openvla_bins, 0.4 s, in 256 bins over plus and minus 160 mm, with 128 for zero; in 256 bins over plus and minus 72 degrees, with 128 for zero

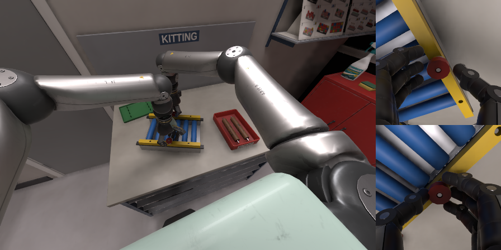R -82 -72 756, 0 65 76, -68 -56 48, 25, tips 0 -20 145, 23 14 145, 0 22 147, -23 13 145. L -95 74 628, 0 66 75, -57 62 -54, 40, tips 0 30 145, 23 -27 147, 0 -28 146, -23 -28 147. Base. Head -22 49. Camera 1479, 0 -65 -76

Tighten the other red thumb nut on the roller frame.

127 127 128 127 164 170 20 128 127 129 128 128 128 128 128 128 128 128 128 128 128 128 129 92 87 80 128 128 128 128 128 128 128 128 128 128 128 128 128 128 128 128 128
